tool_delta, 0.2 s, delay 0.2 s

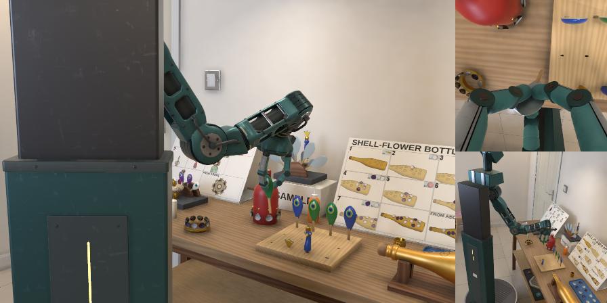R 120 266 1097, -11 99 8, 38 11 -92, 5, tips 0 -9 150, 8 5 150, -13 7 153. Base. Camera 424, 0 16 99, 100 -2 0

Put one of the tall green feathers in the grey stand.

R420437521475512502495t499510494i488497494m522486486 B500500500
